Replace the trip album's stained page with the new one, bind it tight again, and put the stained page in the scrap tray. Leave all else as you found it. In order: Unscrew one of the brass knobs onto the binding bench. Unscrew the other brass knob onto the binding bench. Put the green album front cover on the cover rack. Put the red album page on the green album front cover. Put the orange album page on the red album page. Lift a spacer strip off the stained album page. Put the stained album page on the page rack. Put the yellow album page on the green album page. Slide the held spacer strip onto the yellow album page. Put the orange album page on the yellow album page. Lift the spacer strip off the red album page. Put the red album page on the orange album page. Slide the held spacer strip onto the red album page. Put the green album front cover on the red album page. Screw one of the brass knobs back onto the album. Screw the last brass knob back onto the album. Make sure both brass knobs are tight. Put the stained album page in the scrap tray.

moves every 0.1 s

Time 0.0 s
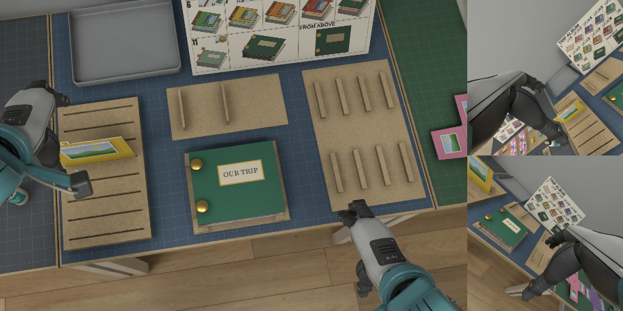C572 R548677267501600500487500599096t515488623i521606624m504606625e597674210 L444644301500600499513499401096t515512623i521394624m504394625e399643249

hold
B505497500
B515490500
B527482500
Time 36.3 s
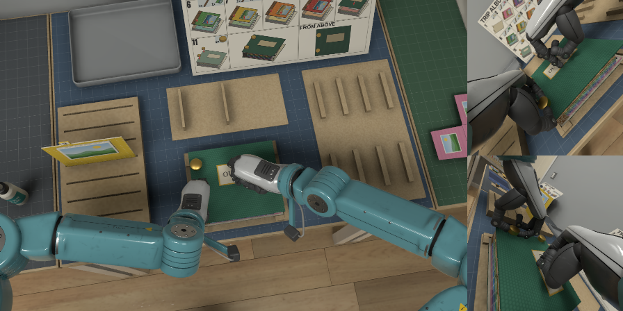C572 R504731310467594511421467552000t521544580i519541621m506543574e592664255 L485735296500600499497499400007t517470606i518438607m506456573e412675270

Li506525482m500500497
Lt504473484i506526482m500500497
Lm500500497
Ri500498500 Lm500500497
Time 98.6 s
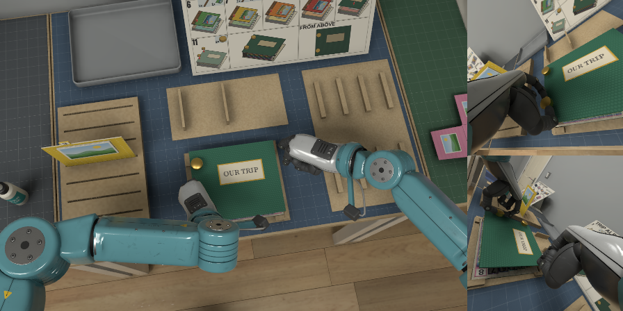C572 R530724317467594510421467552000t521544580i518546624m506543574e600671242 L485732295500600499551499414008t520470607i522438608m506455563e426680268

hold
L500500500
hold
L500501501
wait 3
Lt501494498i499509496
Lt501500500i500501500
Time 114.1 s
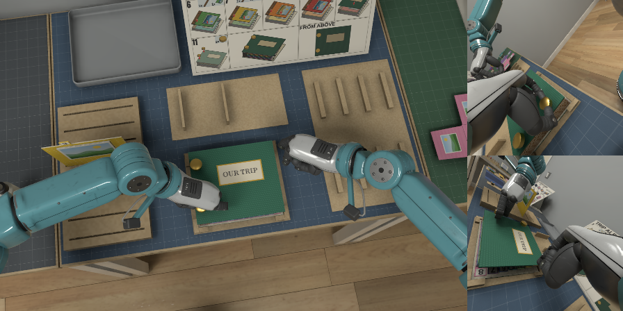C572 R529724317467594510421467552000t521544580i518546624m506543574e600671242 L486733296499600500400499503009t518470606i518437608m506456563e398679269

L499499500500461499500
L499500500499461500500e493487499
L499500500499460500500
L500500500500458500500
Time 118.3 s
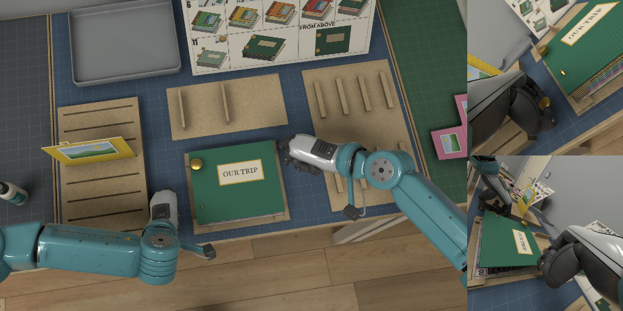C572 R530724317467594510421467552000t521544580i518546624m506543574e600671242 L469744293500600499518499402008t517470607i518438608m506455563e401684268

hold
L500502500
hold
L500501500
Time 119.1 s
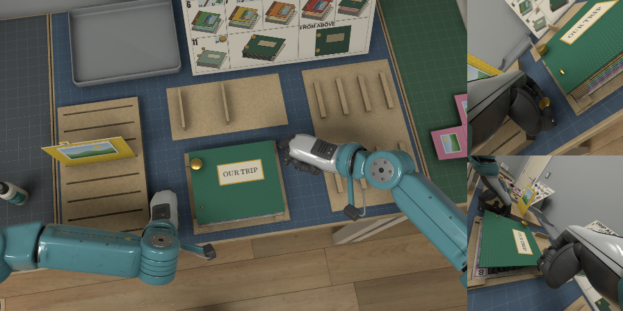C572 R529724317467594510421467552000t521544580i518546624m506543574e600671242 L469745293500600499518499402008t517470607i518437608m506455563e401685268

Li500499500
Lt500502500
Lt500502500i500499499
Lt500503500i500498499
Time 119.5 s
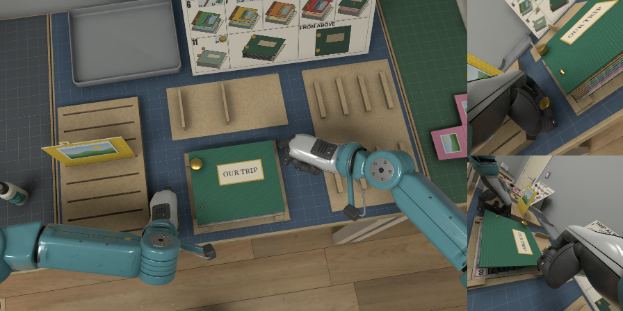C572 R529724317467594510421467552000t521544580i518546624m506543574e600671242 L469745293500600499518499402012t517472607i518435608m506455563e401685268

Lt499509500i499491499m500501504
Lt498512500i498487499m500502507
Lt499507500i499491500m500502507
Lm500500506
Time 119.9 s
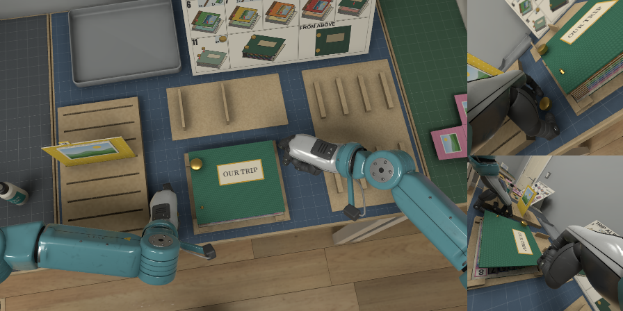C572 R530724317467594510421467552000t521544580i518546624m506543574e600671242 L469745293500600499518499402027t516483607i516424607m506457569e401685268

Lm500499505
hold
hold
Lm500500501
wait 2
Rt500501502i499505501
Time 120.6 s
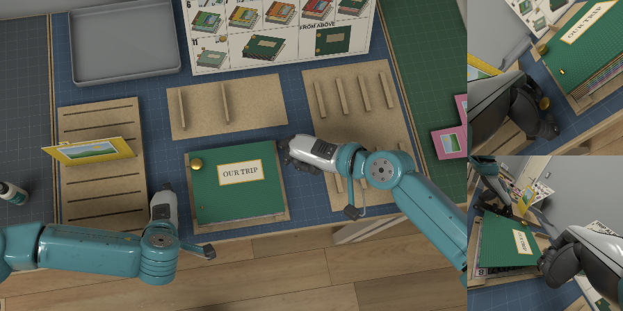C572 R530724317467594510421467552000t521544580i518546624m506543574e600671242 L469745293500600499518499402027t516483607i516423607m506457574e401685268

Rt499499516i498519505m499501512
Rt497483537i499538505m498514534
Rt495454541i502548501m499544547
Rt495449526i507542497m499558537
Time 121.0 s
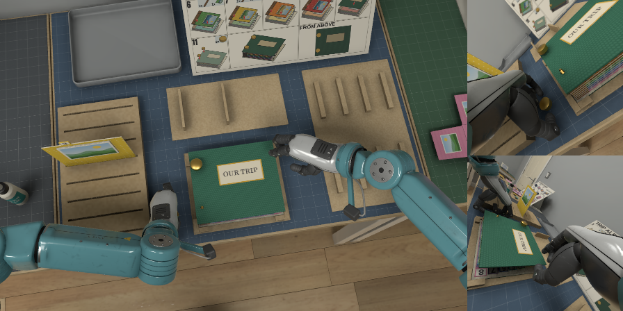C572 R529724317467594510421467552045t517517623i517586629m504569618e600671242 L469745293500600499518499402027t516483607i516423607m506457574e401685268

Ri506526495m500546516
Rt499481498i505514496m502526502
hold
hold
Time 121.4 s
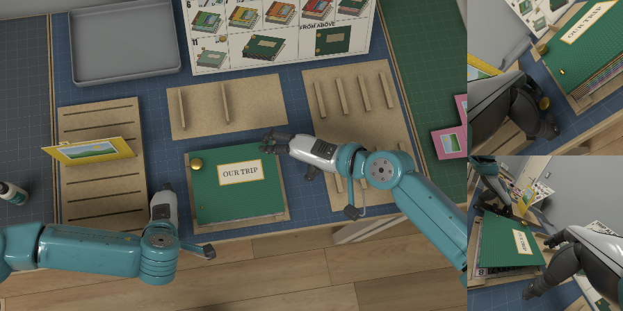C572 R529724317467594510421467552096t515489623i523601626m506606626e600671242 L469745293500600499518499402027t516483607i516423607m506457574e401685268

hold
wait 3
Rt500509502i500498500m500495500 L500495500
Rt500515502i500492500m500489500 L500488500
Rt500515501i501492499m500489500 L499481500
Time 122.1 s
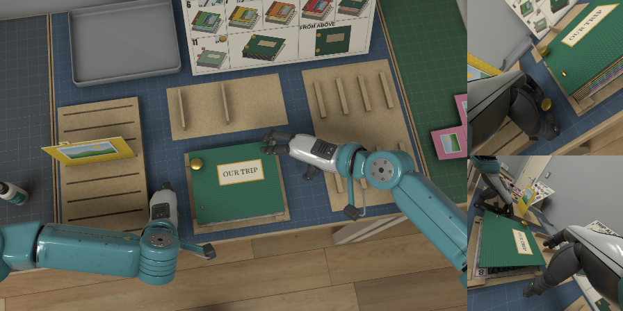C572 R529724317467594510421467552088t515496625i523597627m506601626e600671242 L469742293500600499518499402027t516483607i516423607m506457574e401684268

Rt500510500m500489500 L498476499500501500500
R498499500499502499500t500508499i500494499m500488500 L495473499500505500500e489482501
R495498500498506498500t500510500i500489500m500488500 L491473499500510500500
R491496500497510497500t500511500i500488500m500488500 L484476500500514500500
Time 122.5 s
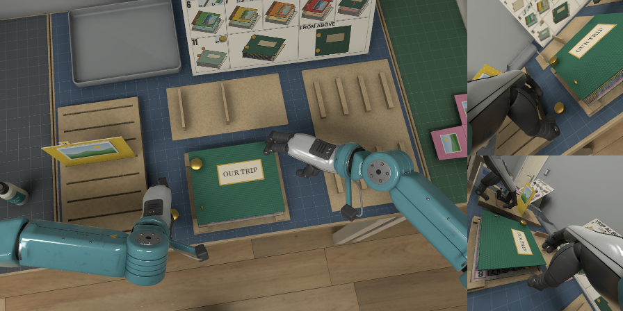C572 R529723317469594510423468555062t515509625i524587625m506586626e600670242 L467732293500600499511499401027t516482607i516423607m506457574e396677268

R488495500497512497500t500504500i500489500m500494500 L478480501500517500500
R485494500496514496500t500502500i500495500m500495500e497487506 L475486502500518500500
R484495500496516496500t500502500i500497500m500496500 L475491502500518499500
R484494500496517496500t500503500 L476495502503517497500
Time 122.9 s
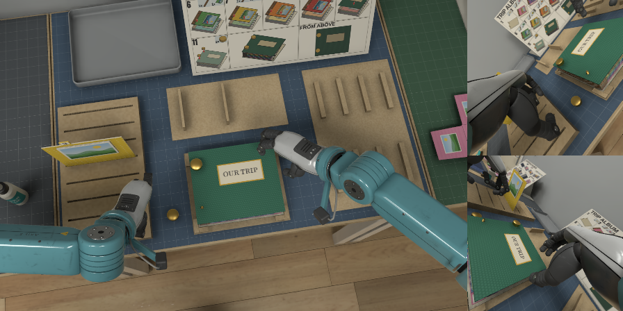C572 R523721317476597511434476571048t515515625i524577625m506578626e599666245 L457725294500600500485500401027t516482607i516423607m506457574e380672263

R483496500495518496500i500497499m500498499 L478497502505517495500
R483496501496518496500t500512498i499493499m500494498 L479498503506517494500
R483496501496518496500t500501500i500501500m501500500 L479498504507516493500
R484497501496518496500i500502501m500501501e483490523 L479499504507516493500e466501470
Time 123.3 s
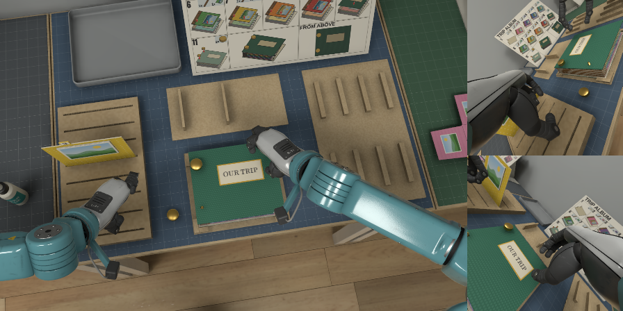C572 R517720317484598510450483585036t515522624i523572625m506574624e595663252 L449724295508599506464509407027t516482607i516423607m506457574e363674252

R484498501496517495500 L479500505506516494500
R484498501496517495500i500501500 L480500506506516494500
R484498501496517496500 L482500506506516493500
R483499501496517496500 L483500506506515494500
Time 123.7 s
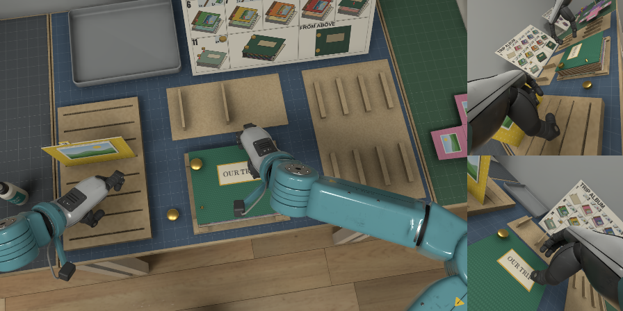C572 R510719318493600506476492597043t515518625i524576625m506576626e586658262 L441724298521597513442523421027t516482607i516423607m506457574e351673240

R483499501496517496500 L485500506506513495500
R483499500496517496500 L489500505504510496500
R483499500496517496500 L492500504503507497500
R483500500497518497500e466490519 L495499503502504498500
